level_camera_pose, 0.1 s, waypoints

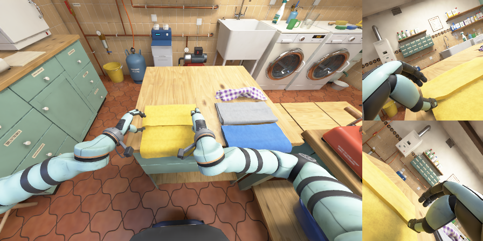R 57 379 316, -4 77 64, -5 -64 76, 38, tips 13 14 104, 18 65 105, 3 65 105. L -149 380 308, 44 73 52, 5 56 -82, 37, tips 12 -15 105, 18 -64 106, 3 -65 106. Base. Head -3 34. Camera 1242, 1 77 64, 100 -1 0
R514595329496577564495436576038t500500500i500500500m500500500 L463595327544573552505556418037t500500500i500500500m500500500 B500500500 E500500

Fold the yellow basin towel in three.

R515593327496577564495436577043t500496500i500504500m500504500 L463593325544573552505556417042t500505500i500496500m500496500 E500501
